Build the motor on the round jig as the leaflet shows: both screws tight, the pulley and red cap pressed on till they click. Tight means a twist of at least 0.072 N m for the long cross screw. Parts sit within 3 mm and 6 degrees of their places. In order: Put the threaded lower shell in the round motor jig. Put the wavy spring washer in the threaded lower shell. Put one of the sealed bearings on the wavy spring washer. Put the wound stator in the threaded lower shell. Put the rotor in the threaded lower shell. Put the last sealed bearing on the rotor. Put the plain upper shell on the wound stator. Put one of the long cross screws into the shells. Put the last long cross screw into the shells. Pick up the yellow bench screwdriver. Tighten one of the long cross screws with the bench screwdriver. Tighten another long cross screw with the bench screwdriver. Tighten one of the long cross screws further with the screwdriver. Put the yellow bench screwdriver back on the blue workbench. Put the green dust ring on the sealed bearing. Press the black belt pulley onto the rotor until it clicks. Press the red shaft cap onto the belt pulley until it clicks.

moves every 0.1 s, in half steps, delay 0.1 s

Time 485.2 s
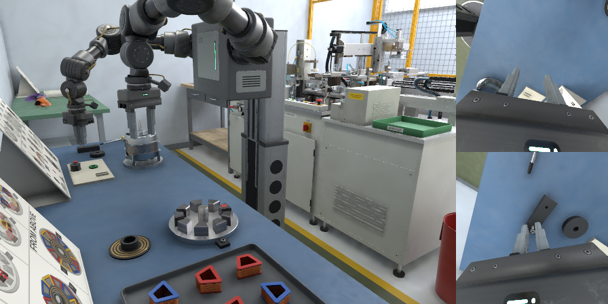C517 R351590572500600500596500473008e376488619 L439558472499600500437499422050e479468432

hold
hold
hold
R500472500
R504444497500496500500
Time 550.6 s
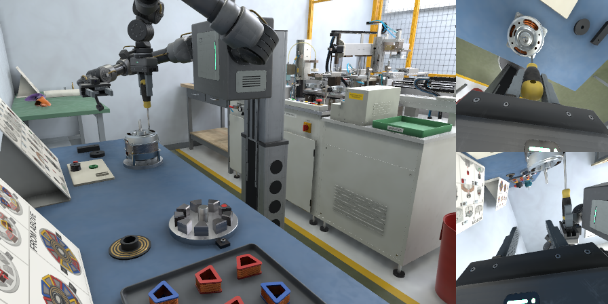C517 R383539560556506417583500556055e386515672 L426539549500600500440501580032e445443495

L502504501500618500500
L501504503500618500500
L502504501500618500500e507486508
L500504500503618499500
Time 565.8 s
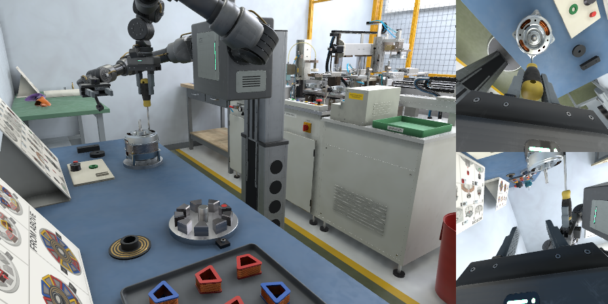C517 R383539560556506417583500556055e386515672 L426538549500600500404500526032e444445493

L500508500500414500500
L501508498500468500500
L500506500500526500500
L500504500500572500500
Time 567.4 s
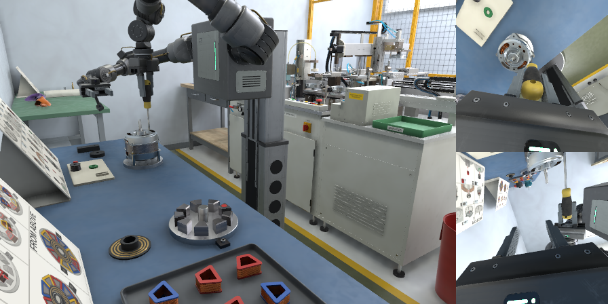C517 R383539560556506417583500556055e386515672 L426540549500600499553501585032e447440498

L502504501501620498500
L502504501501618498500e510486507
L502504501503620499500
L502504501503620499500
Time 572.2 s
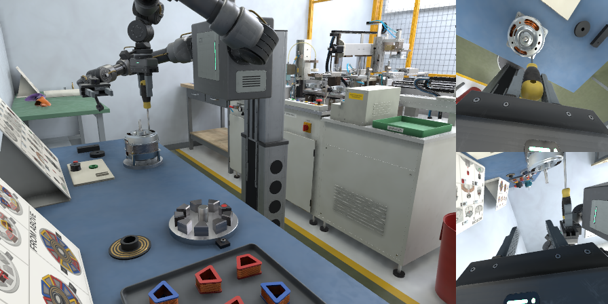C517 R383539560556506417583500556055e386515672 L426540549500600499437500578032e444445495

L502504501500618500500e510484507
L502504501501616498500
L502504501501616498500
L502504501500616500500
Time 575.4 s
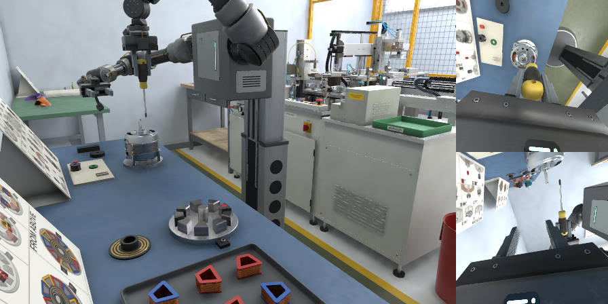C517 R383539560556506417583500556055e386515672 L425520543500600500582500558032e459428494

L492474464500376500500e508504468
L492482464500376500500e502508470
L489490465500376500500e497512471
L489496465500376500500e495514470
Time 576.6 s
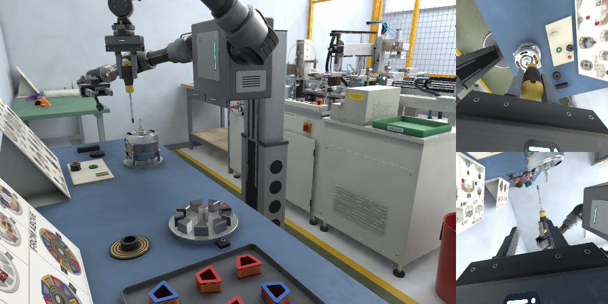C517 R383539560556506417583500556055e386515672 L418523522500600500400500493032e457437475

L494542477500418500500
L497550485500454500500
L499554493500482500500
L500550500500494500500
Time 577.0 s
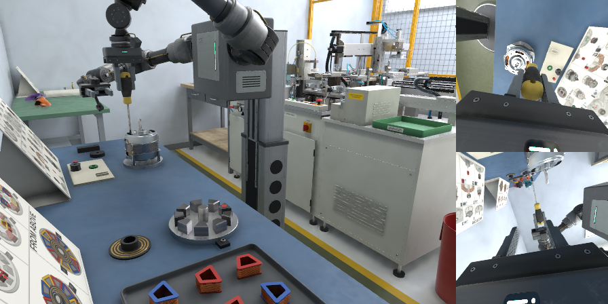C517 R383539560556506417583500556055e386515672 L417532518500600500416500446032e454444471

L502530501
L502512501
hold
hold
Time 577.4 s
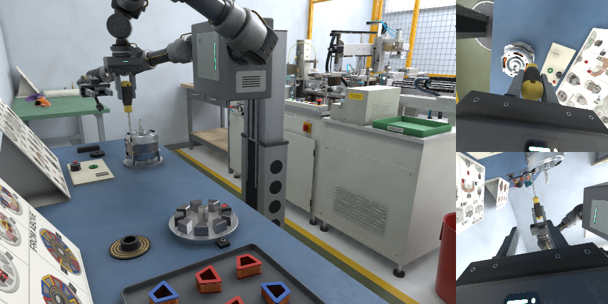C517 R383539560556506417583500556055e386515672 L417538518500600500416500445032e452449470

hold
L500502500
L500506500
L500510500
L500508500500502500500
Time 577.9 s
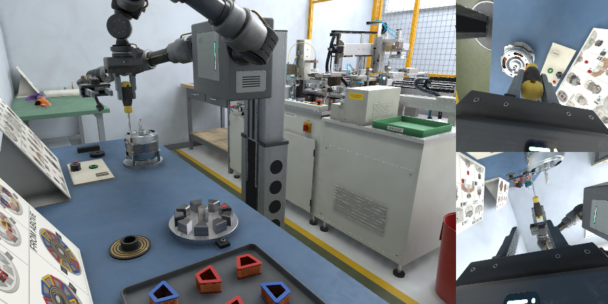C517 R383539560556506417583500556055e386515672 L417538518500600500416500445032e451449470

L500506500500520500500
L500506500499546502500
L500504500499576502500e503488508
L498504499499598502500
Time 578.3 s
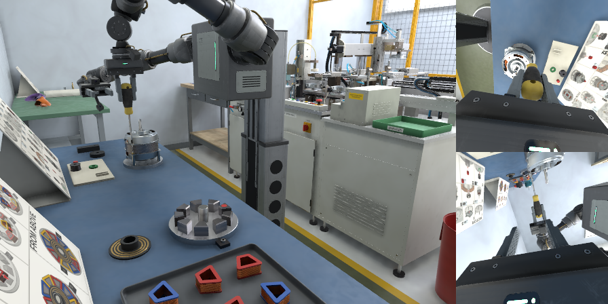C517 R383538560556506417583500556055e386515672 L417539518500600500407500464032e451449470

L498504499499612502500
L498504499499614502500e503486511
L498504499499614502500
L498504499499614502500
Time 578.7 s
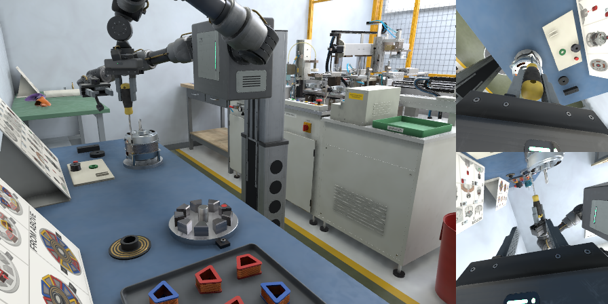C517 R383538560556506417583500556055e386515672 L417539518500600500407500537032e452446472

L498504499499616502500e505486512
L498504499499614502500
L500504500499614502500
L500504500499614502500e504486513
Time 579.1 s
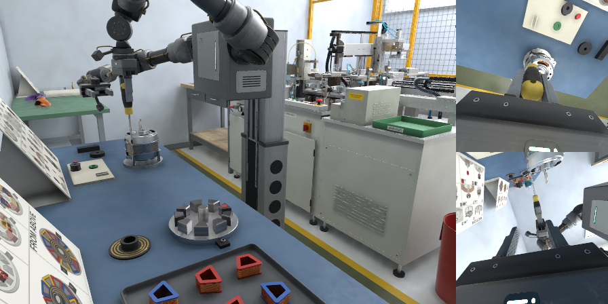C517 R383539560556506417583500556055e386515672 L417539518500600500452500588032e453444473

L498504499500614500500
L498504499500610500500
L500504500499588502500
L501504498499560502500
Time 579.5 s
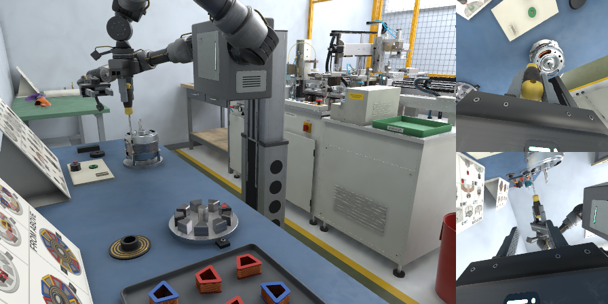C517 R383538560556506417583500556055e386515672 L417539518501600500528500596032e454441475

L499504497499532502500
hold
hold
hold
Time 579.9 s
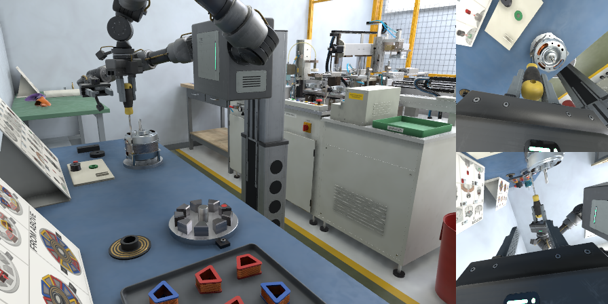C517 R383538560556506417583500556055e386515672 L417539518500600500554500584032e454441476

L498504499499544502500e502490510
L500504500499588502500
L500504500499610502500
L499504497500606500500
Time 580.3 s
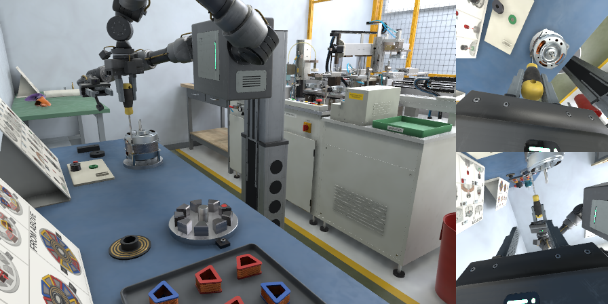C517 R383538560556506417583500556055e386515672 L418539518500600500581500558032e455438477

L499504497500570500500
L499504497500530500500
hold
hold
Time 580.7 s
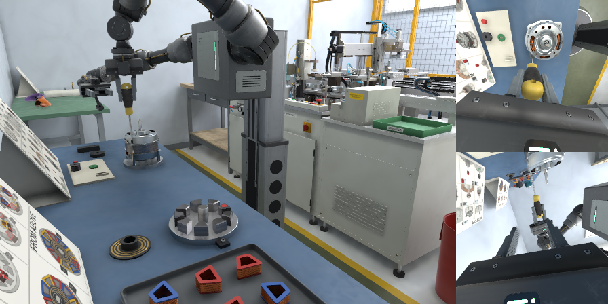C517 R383539560556506417583500556055e386515672 L417539518501600500598499521032e455438478

L500504500499544502500e503490511
L501504498499586502500
L501504498499610502500
L499504497500606500500
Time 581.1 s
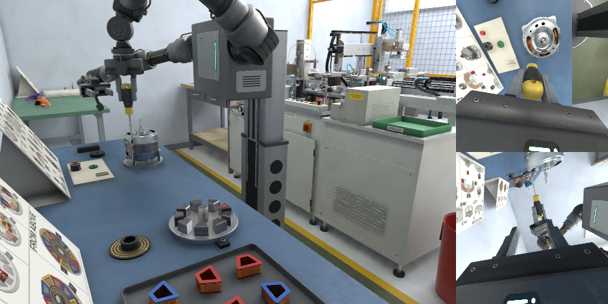C517 R383538560556506417583500556055e386515672 L418539518500600500599500484032e457436479

L498504499498570499500
L498504499498530499500
hold
hold
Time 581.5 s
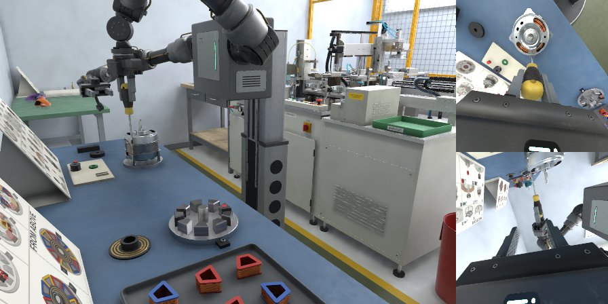C517 R383539560556506417583500556055e386515672 L417539518501600500584500446032e457435481

hold
L501496498499486502500e505494503
L501492498499468502500
L500490500500442500500
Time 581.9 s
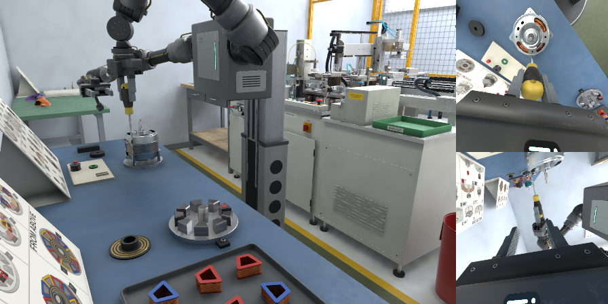C517 R383539560556506417583500556055e386515672 L417539518500600500589500454032e457435481

L500492500500422500500
L500496500500400500500e496508491
L500498500500388500500
L499500502500380500500
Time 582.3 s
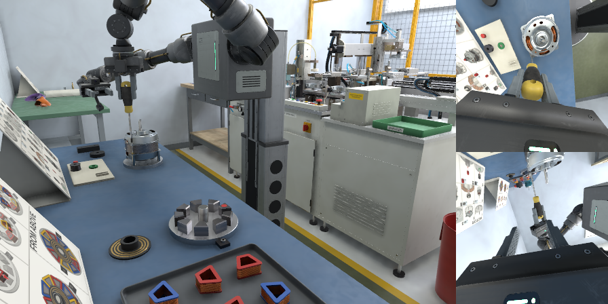C517 R383538560556506417583500556055e386515672 L417538518500600500600500507032e457436479

L499500502500380500500e495514488
L500500500499378502500
L500500500499380502500
L500500500500378500500e493514487
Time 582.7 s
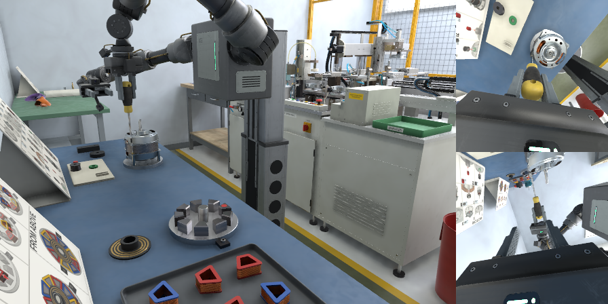C517 R383539560556506417583500556055e386515672 L417538518500600500562500579032e456438477

L500500500500378500500
L500500500500380500500
L500500500500380500500e495514488
L499500497500378500500
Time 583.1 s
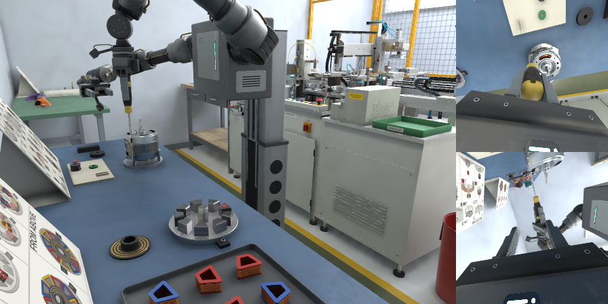C517 R383539560556506417583500556055e386515672 L417538518500600500472500596032e454442474

L501502498500380500500
L501506498500394500500e493516492
L500508500500418500500
L500508500500466500500
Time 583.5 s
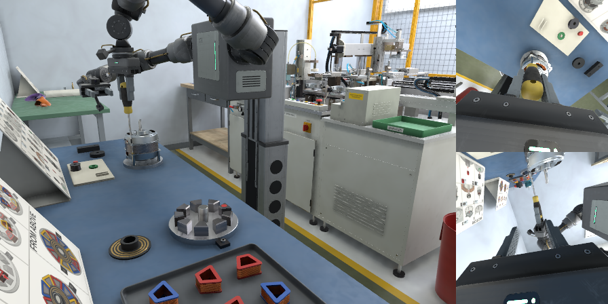C517 R383539560556506417583500556055e386515672 L417539518501600500416500554032e452445472

L500506500499514502500
L500504500499556502500
L500504500499578502500
L498504499500588500500e503486511
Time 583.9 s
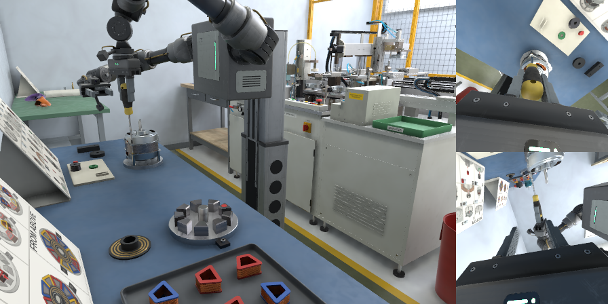C517 R383538560556506417583500556055e386515672 L417539518500600500433500574032e452445472

L498504499500586500500
L500504500499568502500
L500504500499548502500
L500504500499526502500
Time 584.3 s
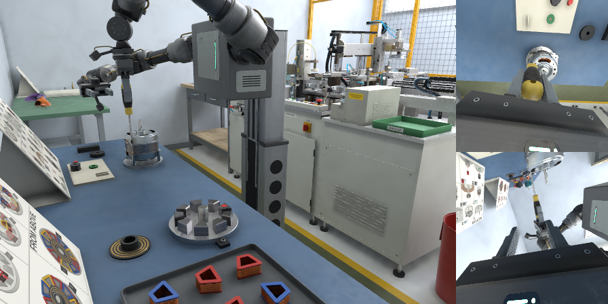C517 R383539560556506417583500556055e386515672 L417539518500600500474500597032e453443474

L499504497500512500500
hold
hold
hold
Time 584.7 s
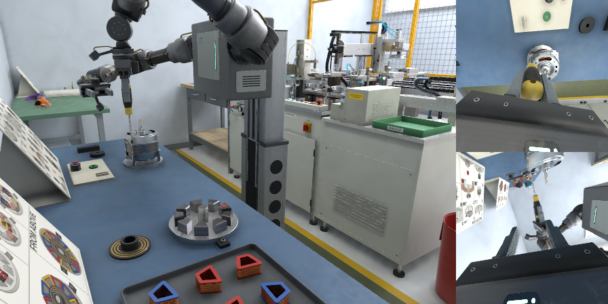C517 R383539560556506417583500556055e386515672 L417539518500600500479500598032e453443474

L500504500499544502500
L500504500499588502500
L500504500499612502500e506484514
L501504498500608500500
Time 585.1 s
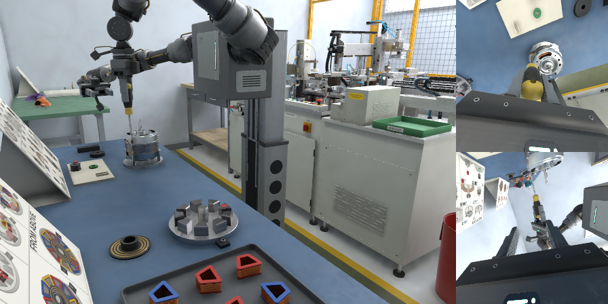C517 R383539560556506417583500556055e386515672 L417539518500600500525500597032e454441475

L500504500500572500500
hold
hold
L501504498499502502500
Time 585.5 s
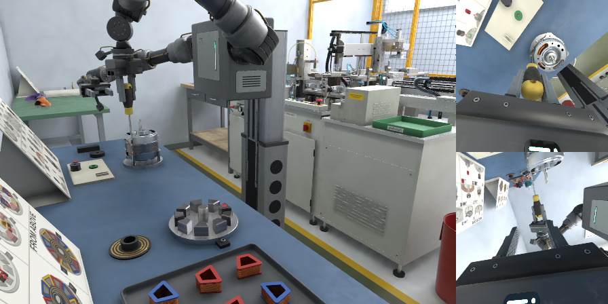C517 R383539560556506417583500556055e386515672 L417539518500600500553500584032e454440476

hold
hold
L498504499500546500500
L499504497498588499500
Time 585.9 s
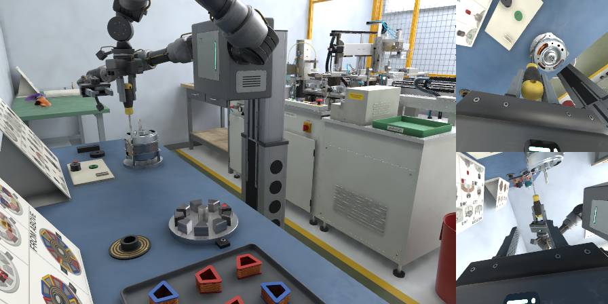C517 R383538560556506417583500556055e386515672 L417539518500600500561500579032e455440476

L499504497500612500500e505486516
L501504498499608502500
L501504498499572502500
L500504500497532501500
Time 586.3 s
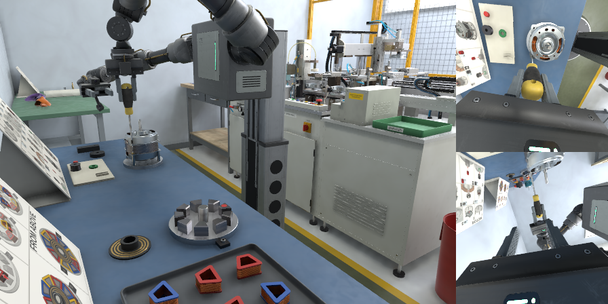C517 R383538560556506417583500556055e386515672 L418539518500600500597500524032e456438478

hold
L499504497
hold
L499504497500524500500
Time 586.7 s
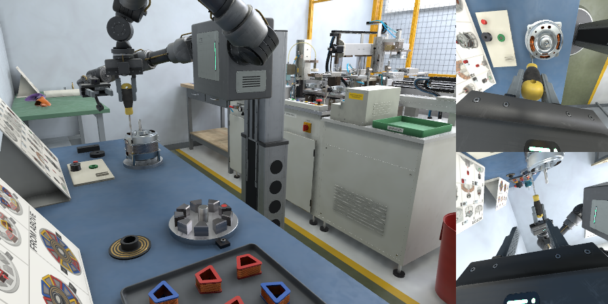C517 R383539560556506417583500556055e386515672 L417539518500600500598500522032e456437479

L499504497500566500500
L501504498499600502500
L501504498499614502500e505484516
L499504497499592502500
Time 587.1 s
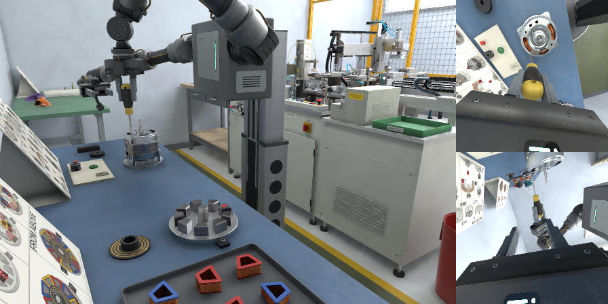C517 R383538560556506417583500556055e386515672 L418540518500600500597500475032e456437479

L499504497498550499500
hold
hold
L501504498499502502500
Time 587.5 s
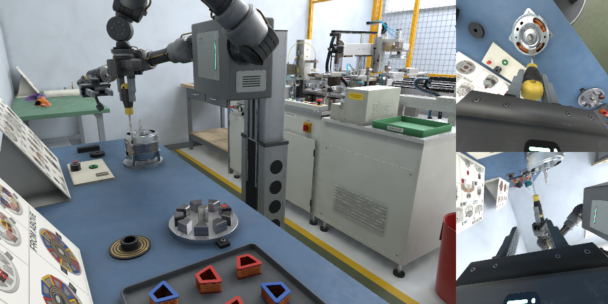C517 R383539560556506417583500556055e386515672 L417540518501600500584500446032e457435481

hold
hold
L498496499500486500500
L498492499498470499500
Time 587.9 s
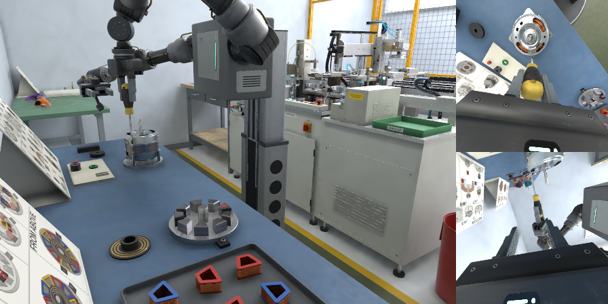C517 R383539560556506417583500556055e386515672 L418539518500600500586500449032e457435481

L498490499500444500500
L500492500500422500500
L502496501500400500500e498508490
L502498501500388500500
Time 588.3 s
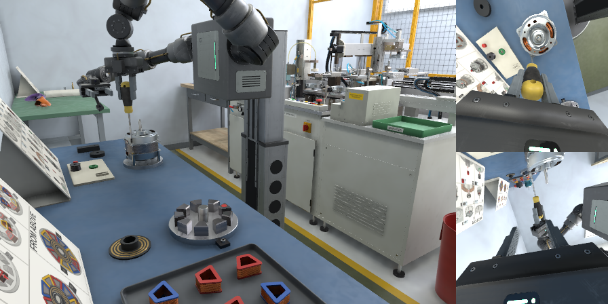C517 R383539560556506417583500556055e386515672 L417538518500600500599500487032e457435479

L500500500500380500500
L500500500500378500500
L498500499500378500500e494512490
L500500500499378502500
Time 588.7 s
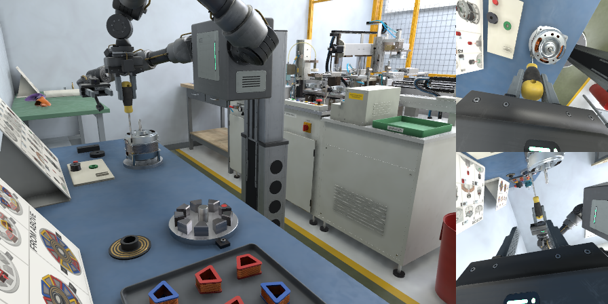C517 R383539560556506417583500556055e386515672 L417538518500600500577500564032e456438477

L500500500499380502500
L502500501500378500500
L500500500500380500500e494514490
L498500499500380500500
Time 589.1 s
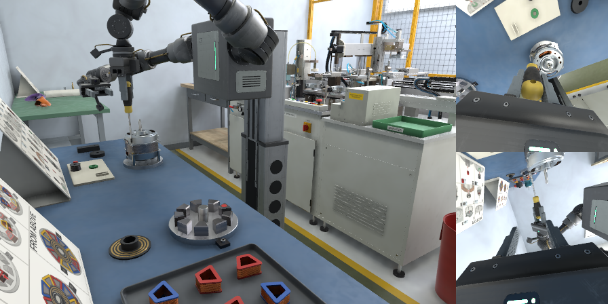C517 R383539560556506417583500556055e386515672 L417538518500600500503500600032e454441474

L498500499500380500500e495512493
L500502500500382500500
L500506500500394500500
L500508500500418500500
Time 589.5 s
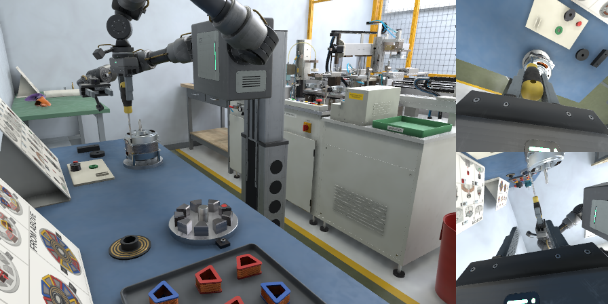C517 R383539560556506417583500556055e386515672 L417538518500600500429500570032e453444473

L500508500500466500500
L502508501500516500500e499498502
L502510501500556500500e502492505
L500510500500578500500e503492506
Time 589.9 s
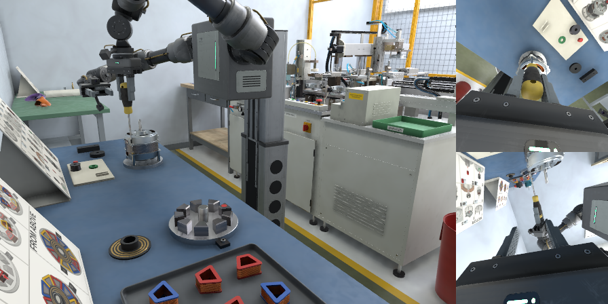C517 R383538560556506417583500556055e386515672 L417539518500600499419500559032e452446472

L500510500501588498500e502494505
L501510498501588498500e502496505
L501510498501572498500
L501510498501550498500
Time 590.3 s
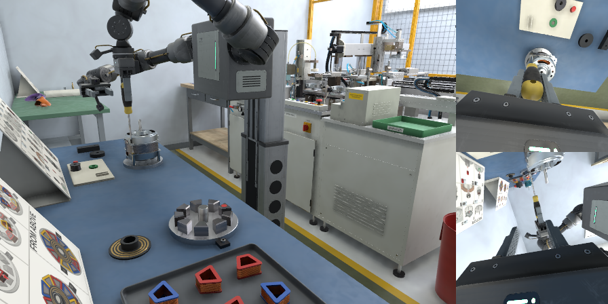C517 R383539560556506417583500556055e386515672 L417539518500600500463500593032e453443474

L501510498500526500500
hold
hold
hold
L501506498499538497500
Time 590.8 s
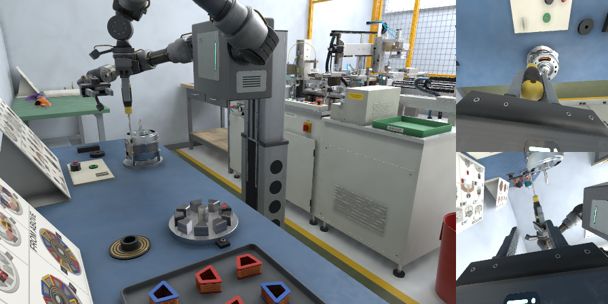C517 R383538560556506417583500556055e386515672 L417539518499600500478500598032e454443474

L501504498498574499500
L501504498498594499500e503486511
L501504498498590499500
L501504498498560499500
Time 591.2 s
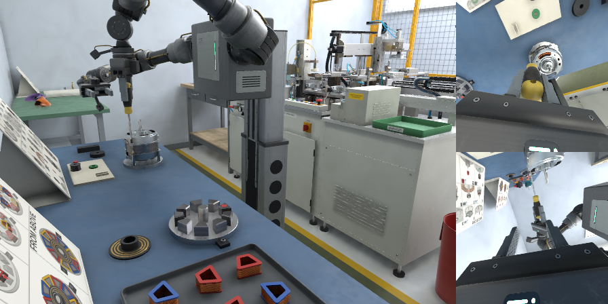C517 R383539560556506417583500556055e386515672 L417539518500600500517500599032e454442475

L501504498498526499500
hold
L501500498
hold
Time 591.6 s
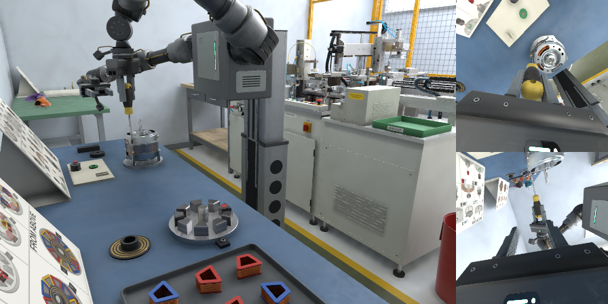C517 R383539560556506417583500556055e386515672 L417539518501600500542500591032e454441476

L501500498499524502500
L501502498500566500500
L501504498500600500500e505488512
L501504498499610502500
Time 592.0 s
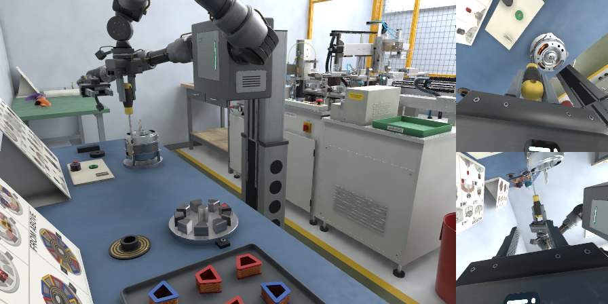C517 R383538560556506417583500556055e386515672 L417539518500600500566499575032e455440476

L500504500499590502500
L500504500497548501500
hold
L499504497500502500500
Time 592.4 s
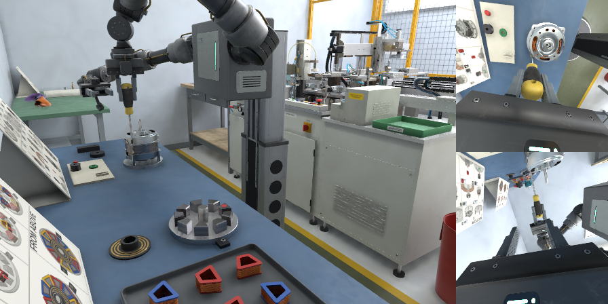C517 R383538560556506417583500556055e386515672 L418539518500600500594500535032e455438478

hold
hold
L501504498500542500500
L501504498500586500500e503488513
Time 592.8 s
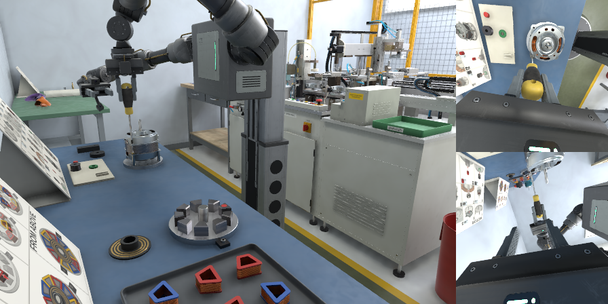C517 R383538560556506417583500556055e386515672 L417539518500600500594500533032e456438477

L501504498499610502500
L501504498497604501500
L498504499498568499500
L498502499498530499500
